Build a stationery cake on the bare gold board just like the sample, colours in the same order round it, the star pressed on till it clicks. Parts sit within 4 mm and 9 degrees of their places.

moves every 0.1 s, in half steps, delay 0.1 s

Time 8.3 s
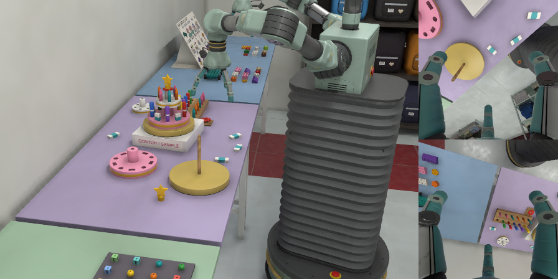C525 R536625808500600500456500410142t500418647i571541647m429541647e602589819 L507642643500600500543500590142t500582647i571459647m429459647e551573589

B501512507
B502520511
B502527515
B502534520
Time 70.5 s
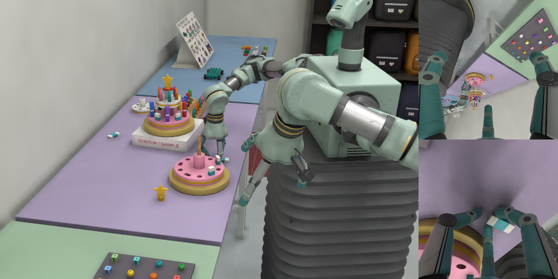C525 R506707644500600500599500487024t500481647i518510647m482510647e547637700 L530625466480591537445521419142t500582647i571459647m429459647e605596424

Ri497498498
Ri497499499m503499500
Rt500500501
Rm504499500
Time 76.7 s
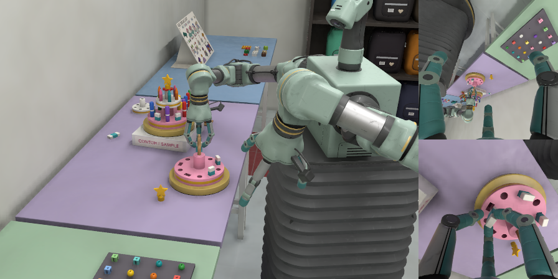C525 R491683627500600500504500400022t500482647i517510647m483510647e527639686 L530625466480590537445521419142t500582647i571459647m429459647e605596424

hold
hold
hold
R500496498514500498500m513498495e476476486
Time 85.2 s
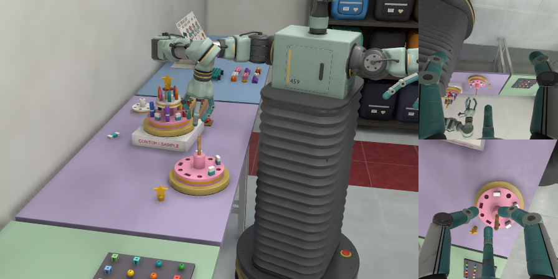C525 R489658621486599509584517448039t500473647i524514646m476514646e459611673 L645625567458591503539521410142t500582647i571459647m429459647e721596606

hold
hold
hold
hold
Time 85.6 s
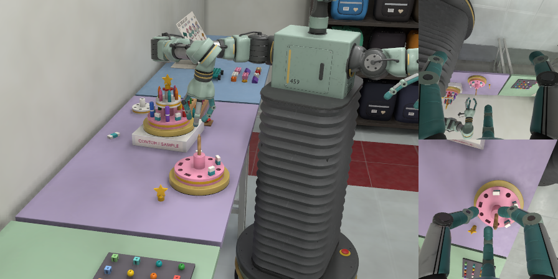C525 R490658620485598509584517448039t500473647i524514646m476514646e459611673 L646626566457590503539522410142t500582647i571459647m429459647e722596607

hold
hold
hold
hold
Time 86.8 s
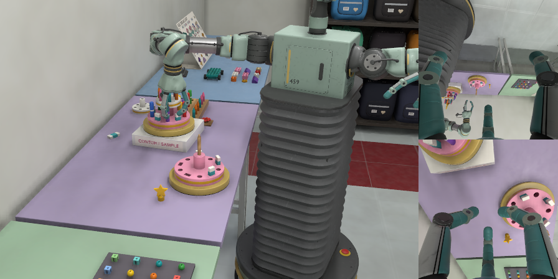C525 R457658642495599510543511410040t500473647i524514646m476514647e455612703 L645625567458590503539521410142t500582647i571459647m429459647e721596607

R361502624492578499500
R364516626492578499500
R368548631492578501500
R373586636494578501500
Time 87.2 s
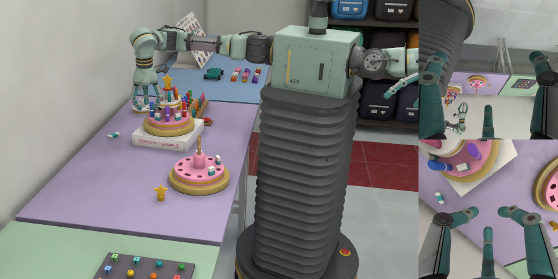C525 R437661661500600507505507400040t500473647i524514646m476514647e458615722 L646625567458590503539521410142t500582647i571459647m429459647e721596607

R378622641493578503500
R384644645493578503500
R392652645493576505500
R403648640493572505500
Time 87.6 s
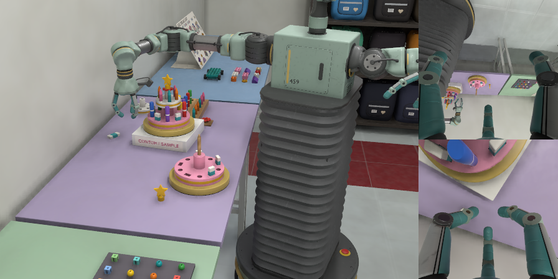C525 R417683684502600503461504408040t500473647i524514646m475514647e463618735 L645625567458591503539521410142t500582647i571459647m429459647e721596607

R423622613495558505500
R446588583495542505500
R473548544497522504500
hold
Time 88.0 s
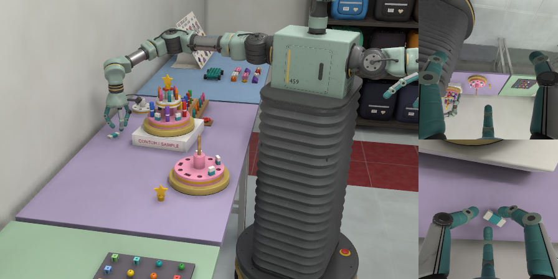C525 R406701700501600500436501423040t500473647i524514646m475514647e463620736 L645625567458591503539521410142t500582647i571459647m429459647e721596607

R499502504500502502500
R502498500
hold
hold
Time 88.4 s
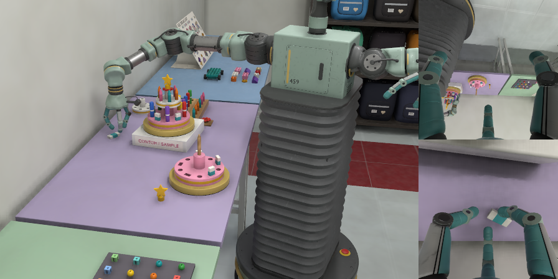C525 R406702701500600500435500424040t500473647i524514646m475514647e463620736 L645625567458591503539521410142t500582647i571459647m429459647e721596607

R498512500
R496524501500502500500
R496530501
R498526500
hold
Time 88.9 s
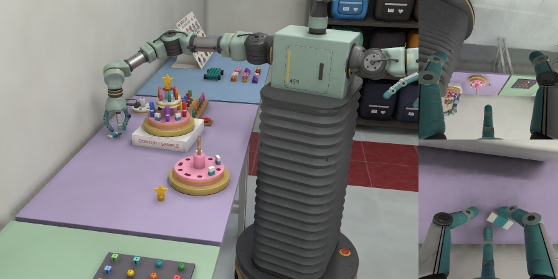C525 R405706701500600500435500424040t500473647i524514646m475514647e462621733 L645625567458591503539521410142t500582647i571459647m429459647e721596607

R502504500
hold
Rt500505499i497498500m504498500
Rt500506499i492495500m509495500
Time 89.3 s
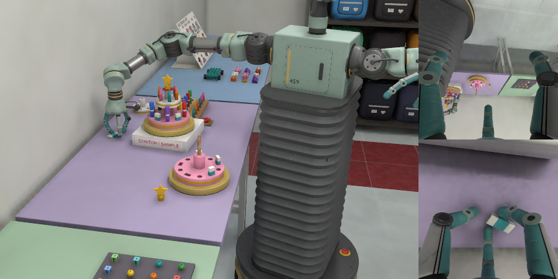C525 R405707701500600500435500424038t500474647i523514646m476513647e462622733 L645625567458591503539521410142t500582647i571459647m429459647e721596607

Rt500506500i496498500m504498500
Rt500504500i496498500m505498500
Rt500499500i499499500m501500500
Rt500501499i496498499m504498499
hold
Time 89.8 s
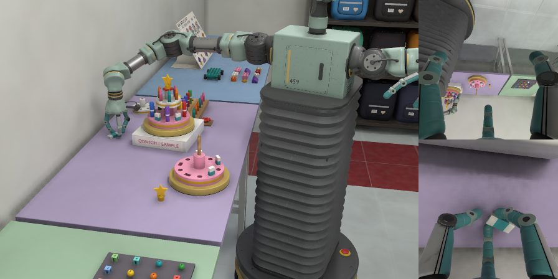C525 R405707701500600500435500424025t500479646i518510647m482510647e462622733 L645625567458591503539521410142t500582647i571459647m429459647e721596607

hold
Rt500501500
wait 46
R504496501
hold
hold
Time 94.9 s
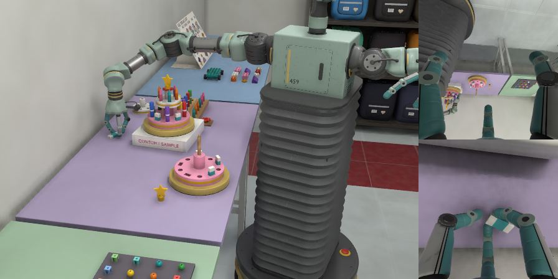C525 R405707701500600500435500424024t500481646i518509646m482509647e462621733 L645625567458591503539521410142t500582647i571459647m429459647e721596607

hold
R502478500
R502452500
R502412500
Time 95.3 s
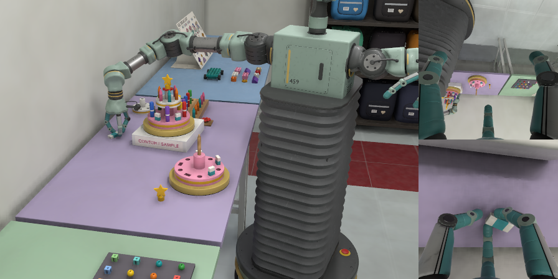C525 R405703701500600500435500424024t500481646i518509646m482509647e462621734 L645625567458591503539521410142t500582647i571459647m429459647e721596607

R502384502
R502386502
R502408502
R502446500
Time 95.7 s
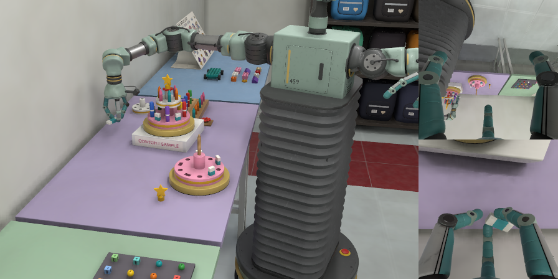C525 R405686701500600500435500424024t500481646i518509646m482509647e464617738 L646625567458591503539521410142t500582647i571459647m429459647e721596607

hold
hold
hold
hold
B500500499
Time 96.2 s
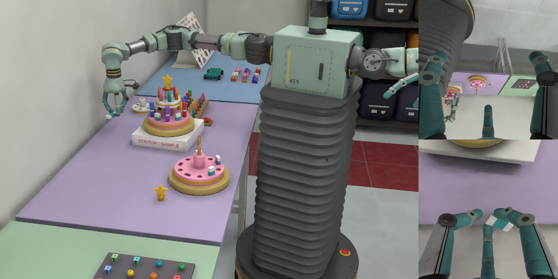C525 R405684701500600500435500424024t500481646i518509646m482509647e464617738 L645625567458591503539521410142t500582647i571459647m429459647e721596607

B499501492
B497504478
B496506461
B495509446
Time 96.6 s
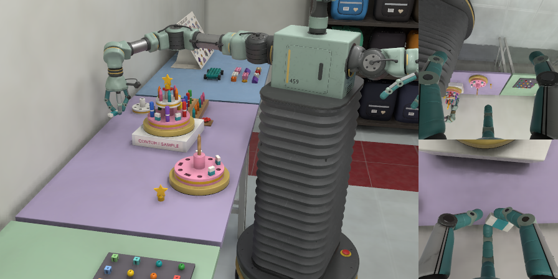C525 R408684712500600500431500428024t500481646i518509646m482509647e469617746 L640625564458591506533521408142t500582647i571459647m429459647e719596600

B493510435
B492512428
B492512426
B493512427
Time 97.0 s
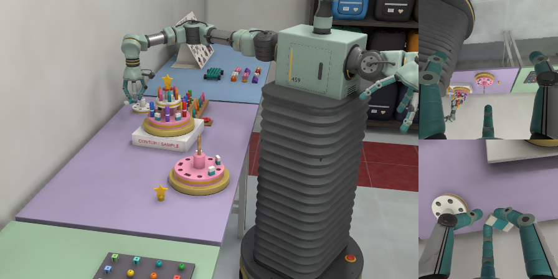C525 R426684754500600500416500445024t500481646i518509646m482509647e490617771 L619625559460591515512521403142t500582647i571459647m429459647e706596579

B493511433
B494509443
B496507456
B497504471
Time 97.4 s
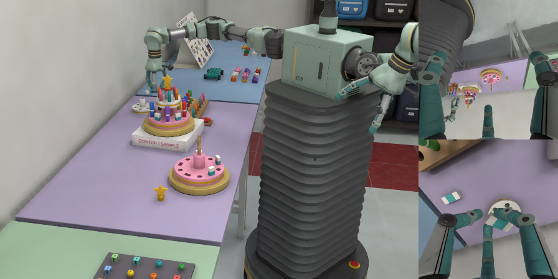C525 R443684779500600500409500458024t500481646i518509646m482509647e510617788 L605625557463591521497521402142t500582647i571459647m429459647e691596563

hold
hold
hold
hold
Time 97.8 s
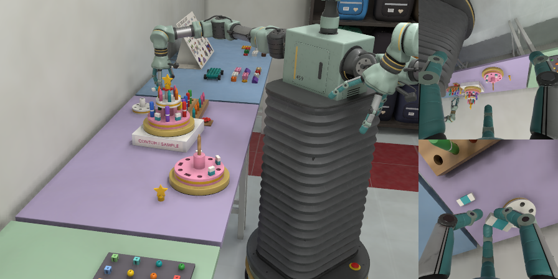C525 R444684781500600500409500459024t500481646i518509646m482509647e513617790 L603625557463591521496521402142t500582647i571459647m429459647e689596561

hold
R505494497
R505480481500492500500
R507458457500482500500
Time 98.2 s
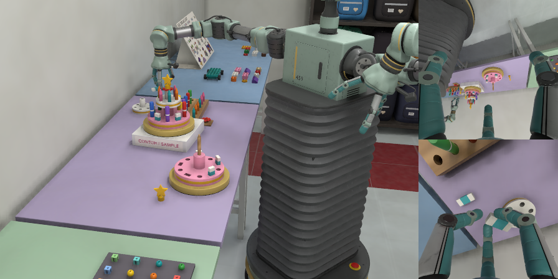C525 R444683780500600500409500457024t500481646i518509646m482509647e513617790 L604625557463591521496521402142t500582647i571459647m429459647e689596561

R512420413500464500500
R517386371500448500500
R522360339500436500500
R524350324500430500500
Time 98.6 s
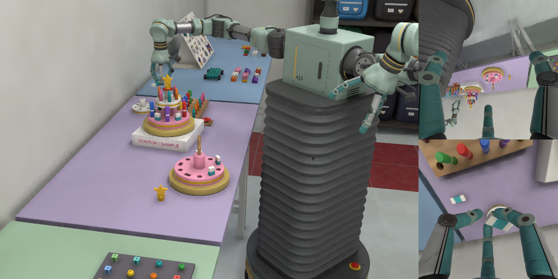C525 R446668762500600500423500437024t500481646i518509646m482509647e511616788 L604625557463591521497521402142t500582647i571459647m429459647e689596561

R525348318500428500500
R523350315498426500500e416466404 Le502500500
R524370313498426500500e421440396
R525394316500426500500e430420392
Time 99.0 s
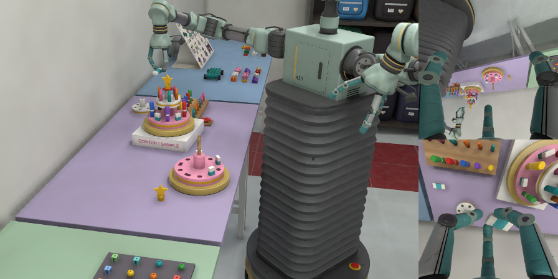C525 R450642727500600500461500408024t500481646i518509646m482509647e498612774 L603625557463591521497521402142t500582647i571459647m429459647e689596561

R527432318500426500500e440422391
R527462320500426500500e447432386
R525484318500426500500e451454379
R523498317500426500500
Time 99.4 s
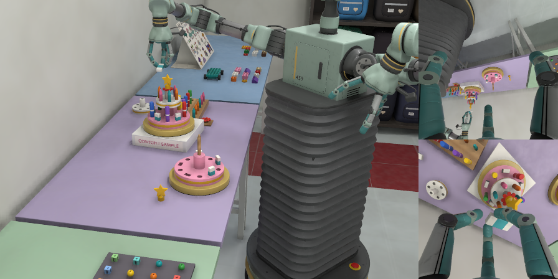C525 R454635697500600501503501400024t500481646i518509646m482509647e489600756 L604625557463591521496521402142t500582647i571459647m429459647e689596561

R523520317498426500500
R523548317498426500500
R525590320498426500500
R525624320498426500500
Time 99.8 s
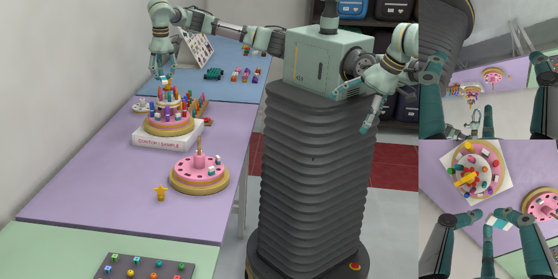C525 R457642669500600501540501408024t500481646i518509646m482509647e482601732 L604625557463591521497521402142t500582647i571459647m429459647e689596561

R525648320498426500500
R524658324498428500500
R521660345498438500500
R516662375498448500500
